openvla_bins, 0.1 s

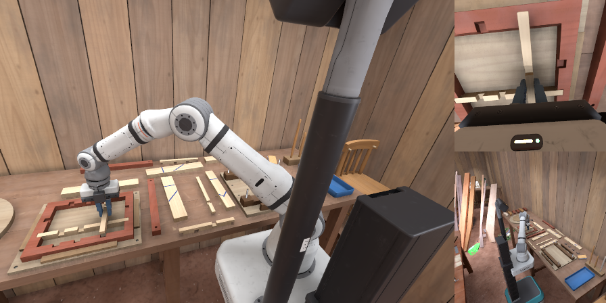R -443 221 775, -8 90 43, 93 -9 36, 15. Base. Camera 626, 9 -90 -43

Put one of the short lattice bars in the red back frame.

128 130 129 128 128 128 19 128 128 128
